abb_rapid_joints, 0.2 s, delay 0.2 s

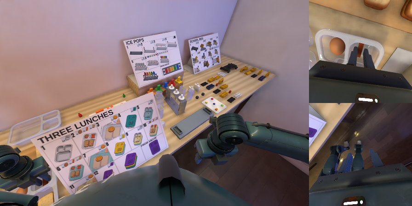R joints 54 51 -74 136 65 -97 70, 289 -167 123, 0 0 -100, 18 -98 0, 50. L joints 83 109 -127 123 62 -57 65, 179 468 27, -4 5 -100, 66 -75 -7, 18. Torso joints 448. Base. Head 6 45. Camera 111 8 579, 71 7 -70, 10 -100 0
T_ROB_R: MoveAbsJ [53.8,51.1,-73.8,136.4,65.4,-97.0,70.4], vmax, fine, tool0;
T_ROB_R: g_MoveTo 50.5;
T_ROB_L: MoveAbsJ [82.9,108.9,-127.0,122.9,62.4,-56.5,64.6], vmax, fine, tool0;
T_ROB_L: g_MoveTo 18.1;
Set_torso [447.9];
Set_base [0.0,0.0,0.0];
Set_head [5.6,44.6];

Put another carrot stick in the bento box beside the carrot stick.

T_ROB_L: MoveAbsJ [82.6,110.9,-124.1,124.6,63.8,-59.0,63.1], vmax, fine, tool0;
T_ROB_L: g_MoveTo 18.7;
Set_base [-0.1,-0.1,0.0];
